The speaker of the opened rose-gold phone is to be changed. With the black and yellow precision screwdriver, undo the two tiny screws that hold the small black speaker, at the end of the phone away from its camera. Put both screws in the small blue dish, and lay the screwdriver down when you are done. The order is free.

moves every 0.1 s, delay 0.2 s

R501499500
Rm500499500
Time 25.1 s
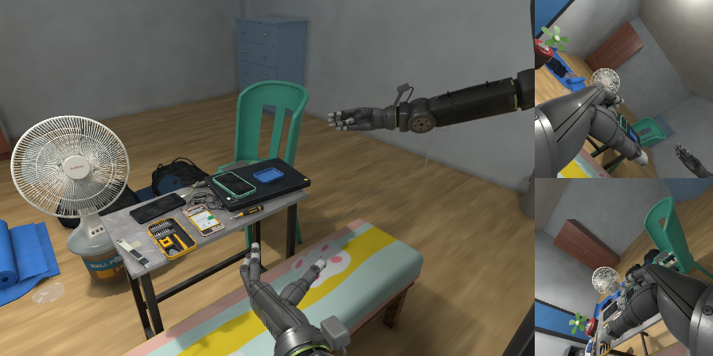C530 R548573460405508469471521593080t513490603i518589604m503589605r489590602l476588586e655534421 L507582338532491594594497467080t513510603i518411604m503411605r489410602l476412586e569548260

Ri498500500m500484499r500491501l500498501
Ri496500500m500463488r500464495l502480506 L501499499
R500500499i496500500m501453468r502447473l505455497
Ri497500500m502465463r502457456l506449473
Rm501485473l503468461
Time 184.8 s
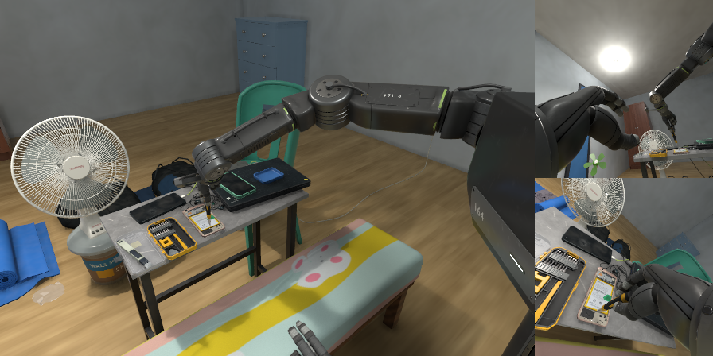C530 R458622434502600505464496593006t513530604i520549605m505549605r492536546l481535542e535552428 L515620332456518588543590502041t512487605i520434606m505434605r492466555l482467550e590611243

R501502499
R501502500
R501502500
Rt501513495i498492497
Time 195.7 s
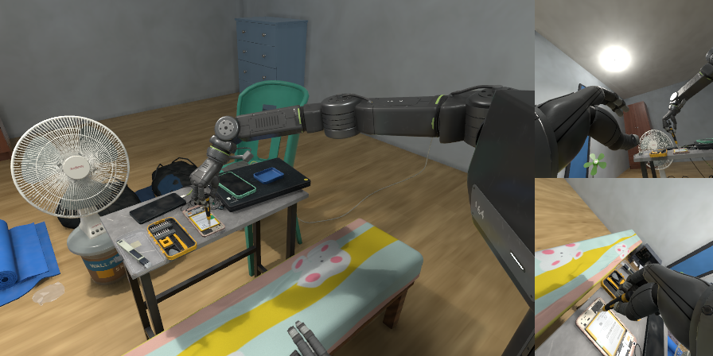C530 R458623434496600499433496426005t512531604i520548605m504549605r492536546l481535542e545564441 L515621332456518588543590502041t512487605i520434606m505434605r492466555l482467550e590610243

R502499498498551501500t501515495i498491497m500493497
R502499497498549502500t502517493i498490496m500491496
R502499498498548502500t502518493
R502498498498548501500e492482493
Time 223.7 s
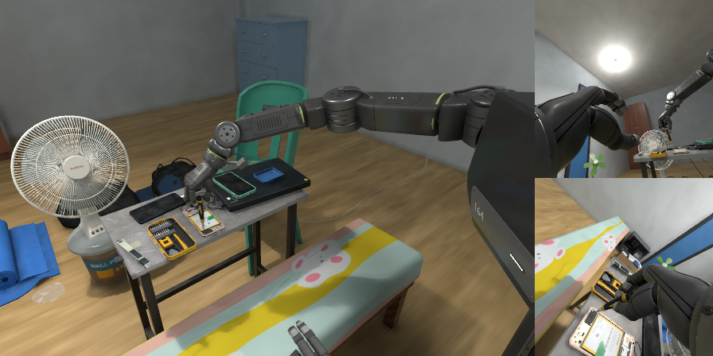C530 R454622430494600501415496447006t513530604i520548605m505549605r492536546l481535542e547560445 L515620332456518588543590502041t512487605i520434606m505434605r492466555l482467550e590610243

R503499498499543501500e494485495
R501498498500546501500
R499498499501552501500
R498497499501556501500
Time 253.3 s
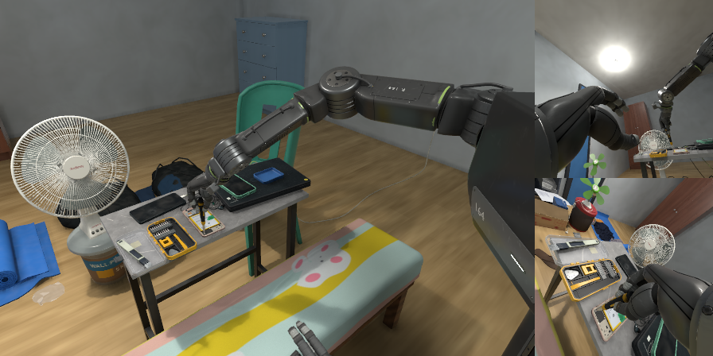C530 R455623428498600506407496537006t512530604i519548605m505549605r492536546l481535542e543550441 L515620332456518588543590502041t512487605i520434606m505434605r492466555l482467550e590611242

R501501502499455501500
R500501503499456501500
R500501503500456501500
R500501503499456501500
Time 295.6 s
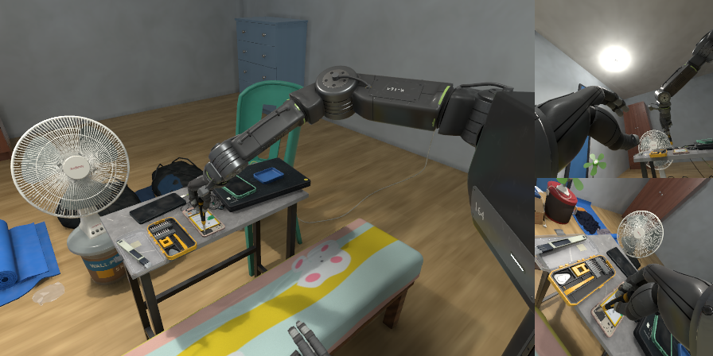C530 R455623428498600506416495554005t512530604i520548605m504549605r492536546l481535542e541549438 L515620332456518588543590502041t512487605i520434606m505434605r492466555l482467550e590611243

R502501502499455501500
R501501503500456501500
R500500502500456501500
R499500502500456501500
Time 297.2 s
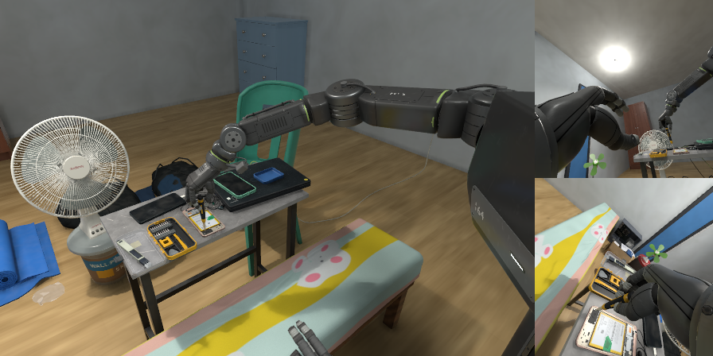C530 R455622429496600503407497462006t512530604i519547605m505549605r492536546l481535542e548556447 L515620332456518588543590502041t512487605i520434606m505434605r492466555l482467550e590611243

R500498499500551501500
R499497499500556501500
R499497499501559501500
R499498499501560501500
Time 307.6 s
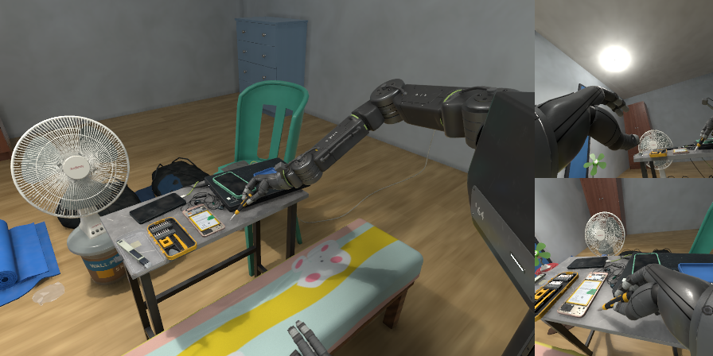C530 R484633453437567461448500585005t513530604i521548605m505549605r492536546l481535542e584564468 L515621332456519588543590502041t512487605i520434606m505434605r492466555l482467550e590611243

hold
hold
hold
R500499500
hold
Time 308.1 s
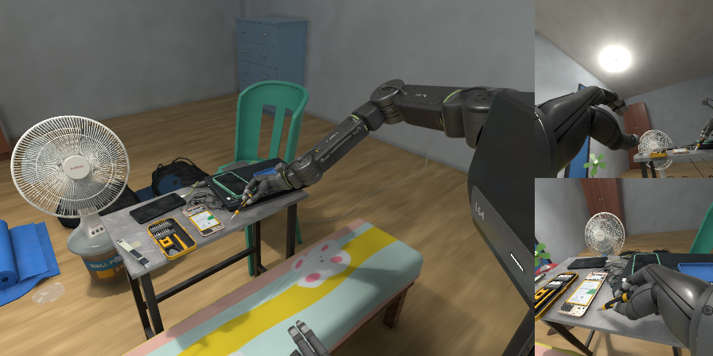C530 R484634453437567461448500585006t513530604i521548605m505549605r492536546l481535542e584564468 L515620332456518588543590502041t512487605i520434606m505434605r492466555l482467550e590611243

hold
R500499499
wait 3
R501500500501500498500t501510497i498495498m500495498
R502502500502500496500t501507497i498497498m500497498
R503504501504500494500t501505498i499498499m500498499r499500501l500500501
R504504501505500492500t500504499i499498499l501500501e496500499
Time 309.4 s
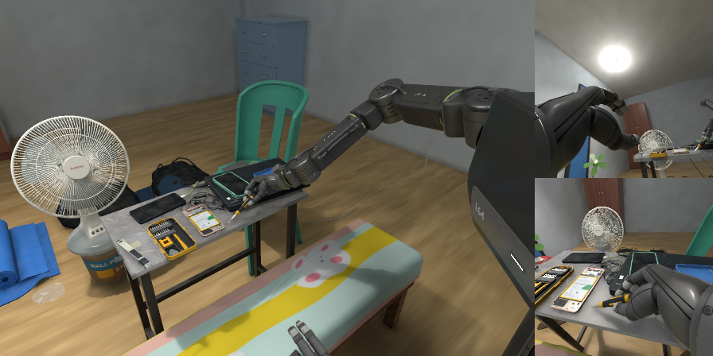C530 R485635453443574465448500585007t513529604i520549605m505550605r491536548l482535543e583563468 L515620332456518588543590502041t512487605i520434606m505434605r492466555l482467550e590611243

R503506500507500488500l500500501
R503507500507500489500
R502507500507500489500
R502507500507500489500
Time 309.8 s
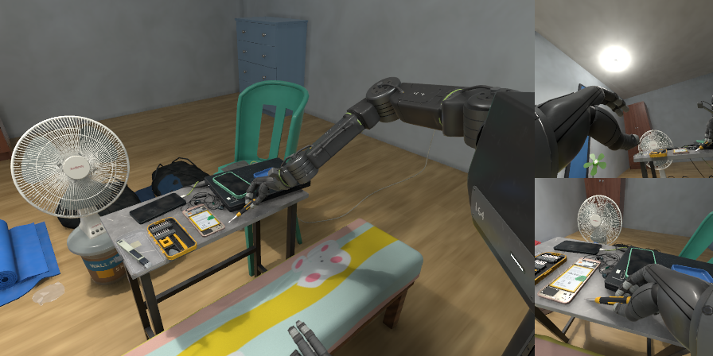C530 R486638454453583471448500585008t513529604i520549605m505550605r492535550l482534546e580562467 L515620332456518588543590502041t512487605i520434606m505434605r492466555l482467550e590611243

R502507499506500489500t500504500
R502507499506500489500r500499501l501500501
R501506500506500490500t500504499
R501505499505500492500i500499500m500497499
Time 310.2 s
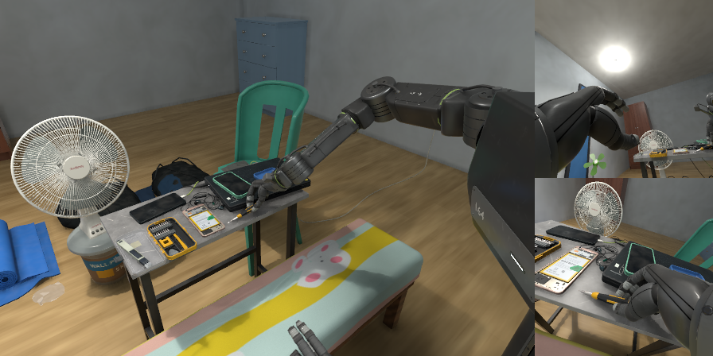C530 R487641454463590478448500585009t513528604i519549605m505551606r492535550l482534546e576562466 L515620332456518588543590502041t512487605i520434606m505434605r492466555l482467550e590611243

R500504499505500493500
R500503499504500494500
R500503499503500495500
hold
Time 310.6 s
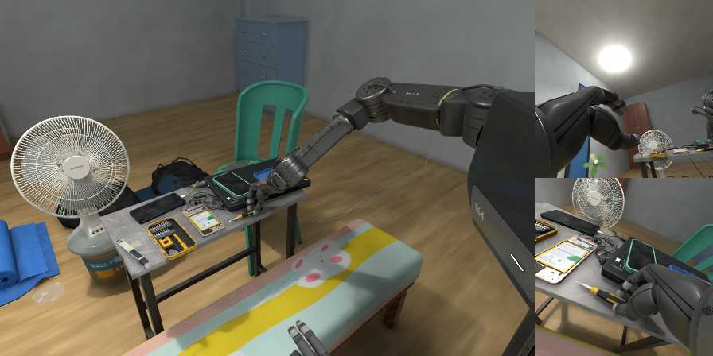C530 R488643454473595483448500585010t513527605i519549605m505551606r492534551l482534547e572562464 L515620332456518588543590502041t512487605i520434606m505434605r492466555l482467550e590611243

R501502499501500498500
hold
hold
hold
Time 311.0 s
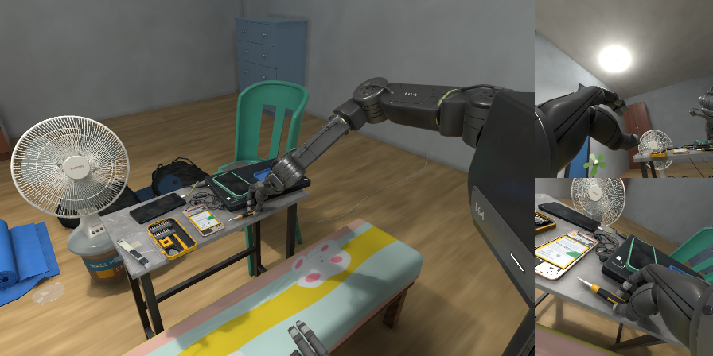C530 R488644454477596486448500585010t513527605i519549605m505551606r492534551l482534547e570562463 L515620332456518588543590502041t512487605i520434606m505434605r492466555l482467550e590611243

R500499500
hold
hold
hold
Rt500503500i500499500m500498499
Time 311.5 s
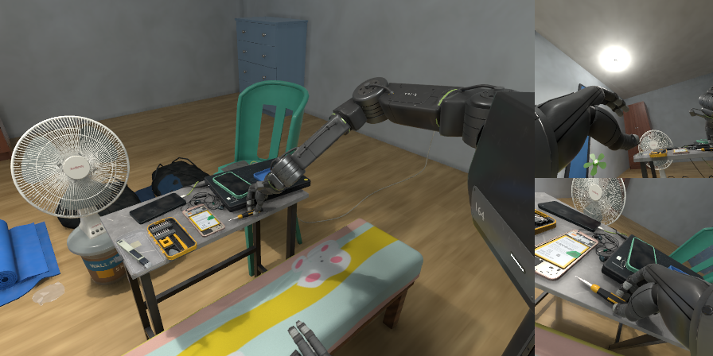C530 R488644454478596486448500585010t513527605i519549605m505551606r492534551l482534547e570562463 L515621332456518588543590502041t512487605i520434606m505434605r492466555l482467550e590611243

R501500499t500501500i500499500m500499500
Rt500499500i500501500m500501500
Rt500499500i500502500m500502500
Rt500498500i500503500m500503500
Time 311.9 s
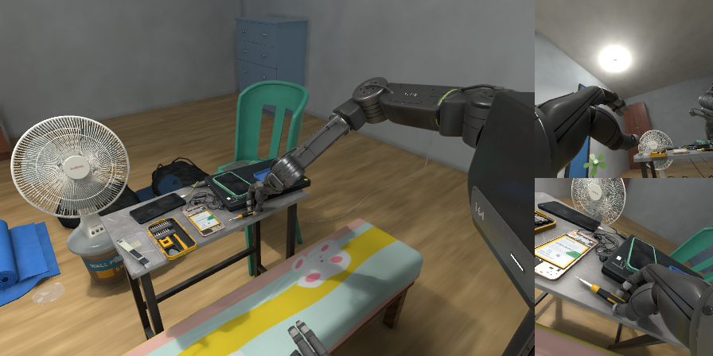C530 R488644454478596486448500586010t513527605i519549606m505551606r492534551l482534547e570562463 L515620332456518588543590502041t512487605i520434606m505434605r492466555l482467550e590611243

Rt500497500i500503500m500503500
Rt500495500i500508500m500507500r500500501l500500501
Rr500500502
Ri500504500m500506500l500500501
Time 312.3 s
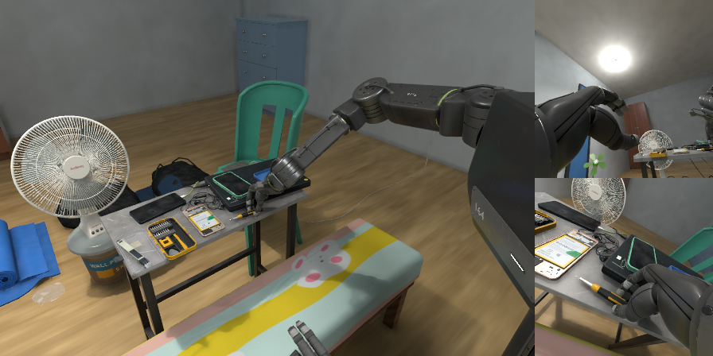C530 R488644454478596486448500586015t513525605i519552605m505553606r492534551l482534547e570562463 L515620332456518588543590502041t512487605i520434606m505434605r492466555l482467550e590611243

Rm500504500r500500502l500500501
Rm500503500r500500502l500500501
Rm500503500l500500501
Rl500500501
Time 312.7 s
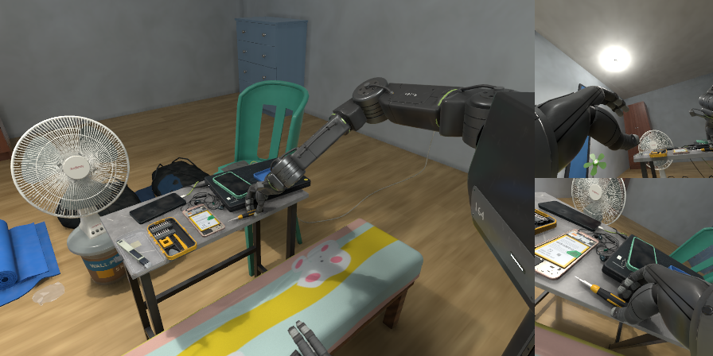C530 R488644454478596486448500586024t513521605i519558605m505558605r492534553l482534548e570562463 L515620332456518588543590502041t512487605i520434606m505434605r492466555l482467550e590611243

Rr500500501
hold
R500497501
R501494501l500499501
R501487501
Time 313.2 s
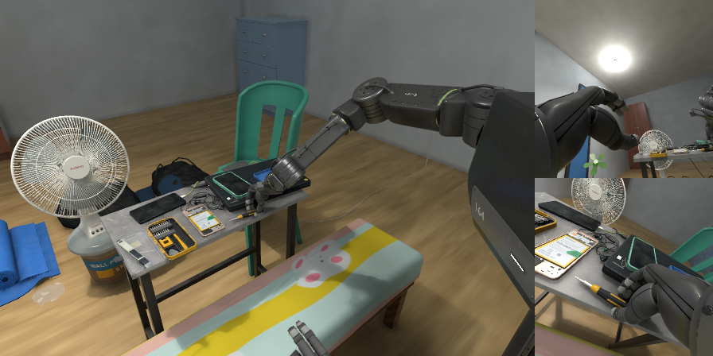C530 R488644454478597486448500586024t513521605i519558605m505558605r492534555l482534549e570562463 L515620332456518588543590502041t512487605i520434606m505434605r492466555l482467550e590611243

R501479500
R500468499m500500501
R500466499m500498500
R501475499m500497500
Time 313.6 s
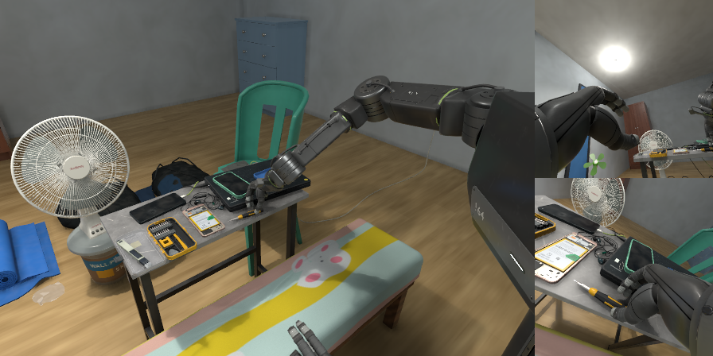C530 R488641454478597486448500586026t513521605i519558605m505561605r492534556l482533550e571560464 L515620332456518588543590502041t512487605i520434606m505434605r492466555l482467550e590611243

R501487499
hold
hold
hold
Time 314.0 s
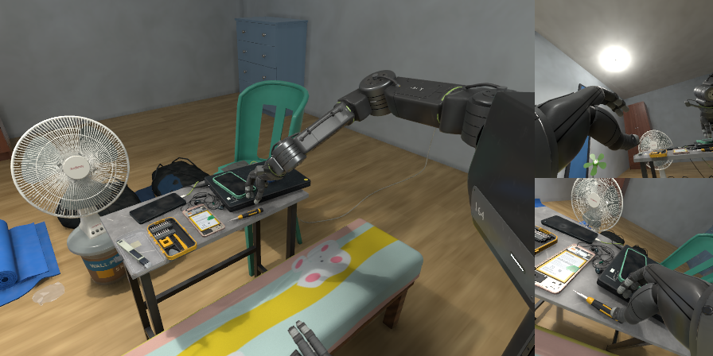C530 R488632454478597486448500586024t513521605i519558605m505558605r492534556l482533550e574557465 L515620332456518588543590502041t512487605i520434606m505434605r492466555l482467550e590611243

Ri500501500
Rt500494501i500507502m499494496
Rt500484501i498518501m499484484
Rt500475499i495525499m500479468
Rt500475498i494523497m501486467
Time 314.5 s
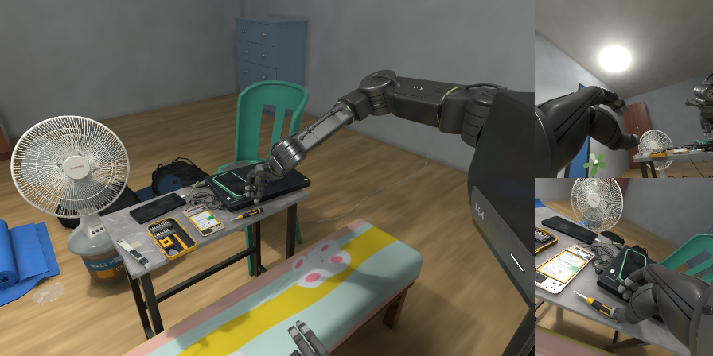C530 R488632454478596486448500586026t512520605i520560606m505556604r492534556l482533550e574557465 L515620332456518588543590502041t512487605i520434606m505434605r492466555l482467550e590611243

Rt500483497i495514497m501496476
Rm500500488
hold
Rm500500498
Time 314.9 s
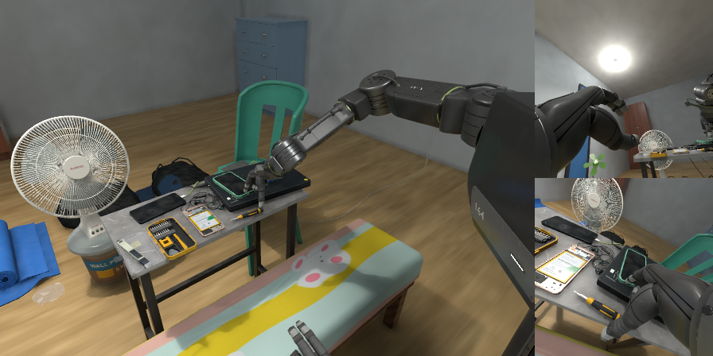C530 R488632454478596486448500586058t512491604i513589604m505537566r492534556l482533550e574557465 L515620332456518588543590502041t512487605i520434606m505434605r492466555l482467550e590611243

R498499498501498500500t500508500i500496501
R492500495502493499500t500512497i500491500
R486500491503488498500t500515491i500489496
R480501487505483497500t500513488i500487489e483497492
R476501484505480497500t501511490i500489487e477497489
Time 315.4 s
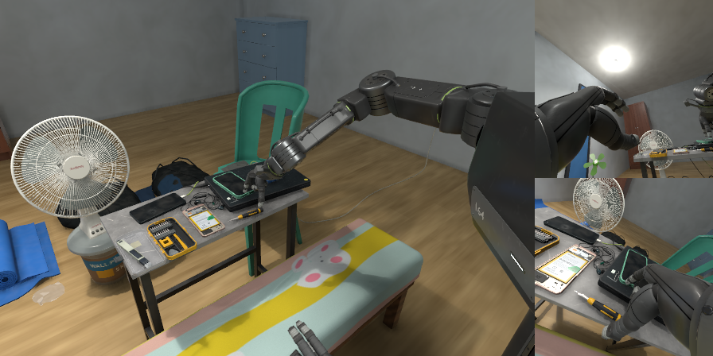C530 R487632454478597486446500584051t513497603i513584605m505537563r492534556l482533550e573557465 L515620332456518588543590502041t512487605i520434606m505434605r492466555l482467550e590611243

R474501483506478497500t501511495i501490492
R473500483506477497500t501510498i501490497
R473500483506477497500t501511499i501490499
R473501483506477497500t501508500i501488500
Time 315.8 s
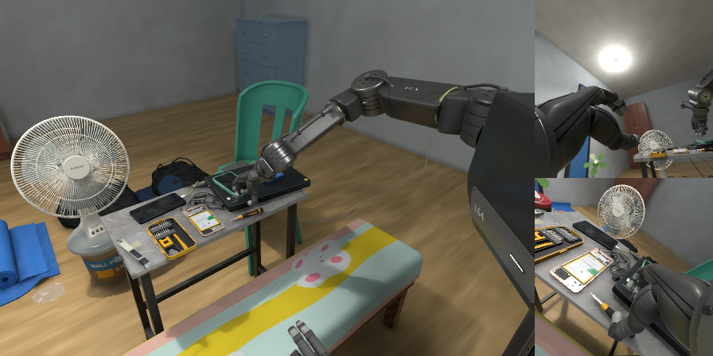C530 R480633449485598488429498571027t513513591i513568592m505537563r492534556l482533550e567556462 L515620332456518588543590502041t512487605i520434606m505434605r492466555l482467550e590611243

R473501482506477497500i501490500
R474501482506477497500t500503500i500495500
R474501482506478496500t500504500i500496500
R474501482506478497500t499496499i500497499m500500499r500500499l501500499
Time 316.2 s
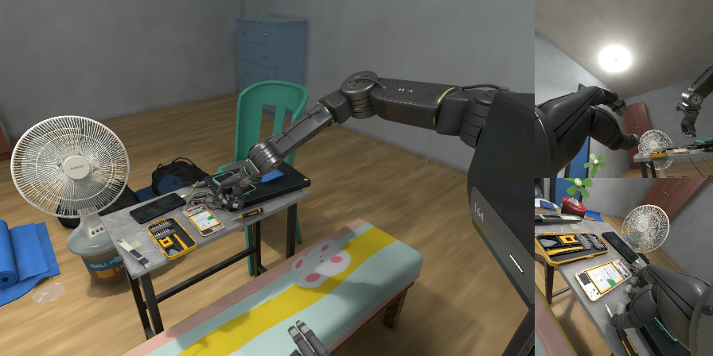C530 R472634444491599491414497552011t514523591i514556592m505537563r492534556l482533550e559556457 L515620332456518588543590502041t512487605i520434606m505434605r492466555l482467550e591611243

R474501482505478497500t500496500i500499500m500500499r500499500l501500500
R477505485505480498500t500502500i500499500m500500501e477503476
R484512489503486499500t501503500m500500501
R491516494502492500500t500504500
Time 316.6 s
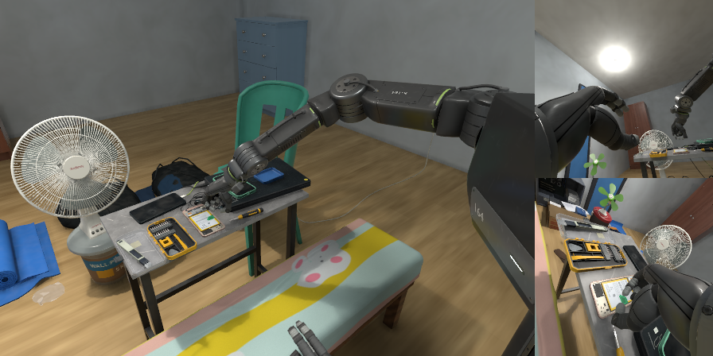C530 R462635437498600497403499525008t514523590i515551592m505537562r492534555l482533550e551557450 L515620332456518588543590502041t512487605i520434606m505434605r492466555l482467550e591611243

R496513497t500500499i500498499m500500499r500501500
R499507499501499500500i500500499m500501500
Rt500500499i500499499m500501500
Rt500501500i500499500m500500499r500500498l500500499
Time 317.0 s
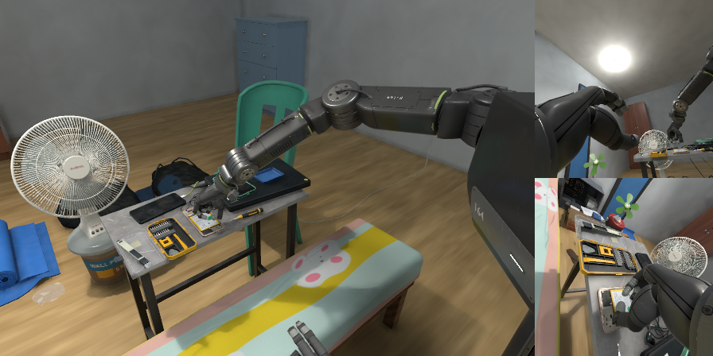C530 R458639435500600499401500512004t514526590i515551592m505536562r492533556l482533550e546559444 L515621332456518588543590502041t512487605i520434606m505434605r492466555l482467550e591611243

Ri500498500m500500497l500500498
Rr500500497
Rt500501500i500501500m500500501r500500501l500500501
R502499500
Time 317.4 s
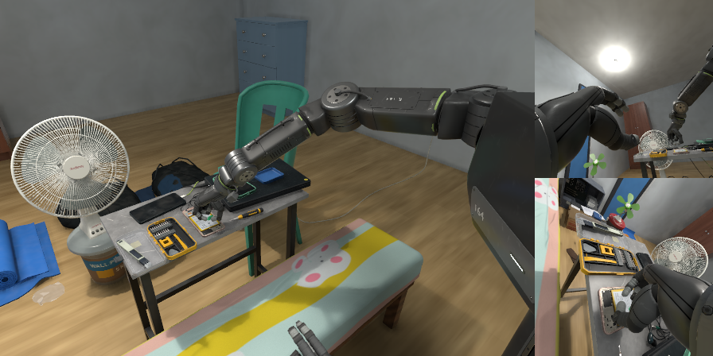C530 R457640435500600500401500512004t514526590i515549591m505537561r492534554l482533549e546560444 L515620332456518588543590502041t512487605i520434606m505434605r492466555l482467550e591611243

hold
Rm500500501
hold
hold
hold
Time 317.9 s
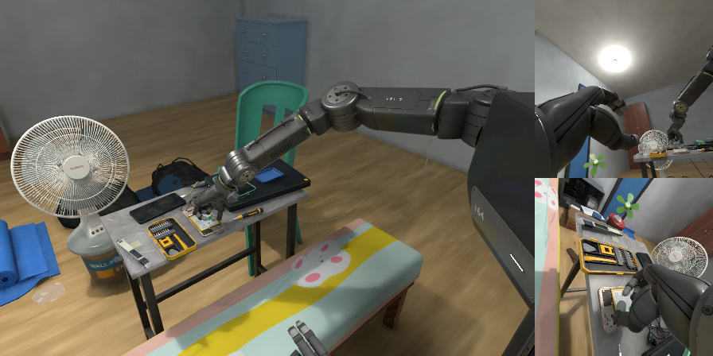C530 R458640435500600500401500512003t514527590i515550591m505537562r492534555l482533550e546560444 L515620332456518588543590502041t512487605i520434606m505434605r492466555l482467550e590611243

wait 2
R501506499
R501512499
R501516499
R500514500
R501509500
R501504500
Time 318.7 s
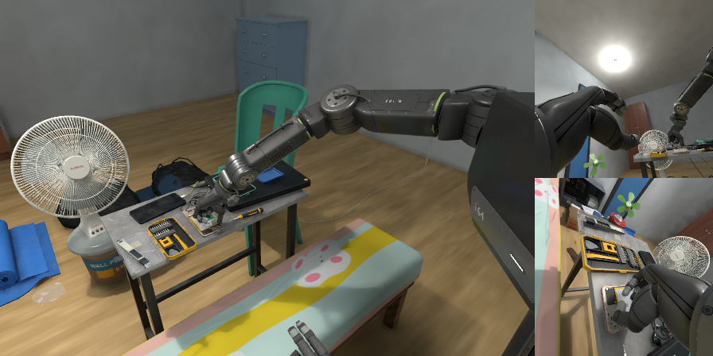C530 R458642435500600500401500512004t514527590i515550591m505537562r492534555l482533550e545562443 L515620332456518588543590502041t512487605i520434606m505434605r492466555l482467550e591611243

hold
hold
hold
hold
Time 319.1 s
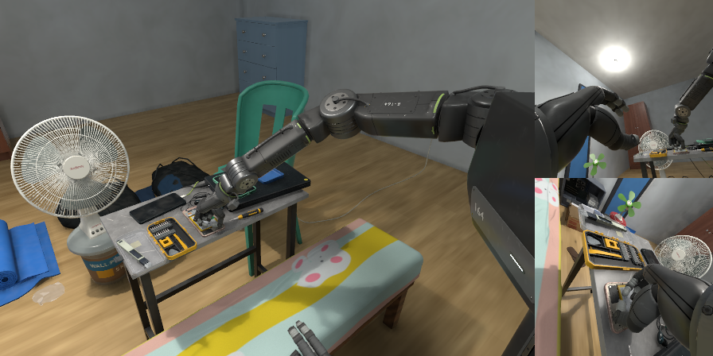C530 R458645435500600500401500512004t514527590i515550591m505537562r492534555l482533550e545564442 L515620332456518588543590502041t512487605i520434606m505434605r492466555l482467550e591611243

R501500500
R501501500
R501503499
R501503499
R501503500
R501503500
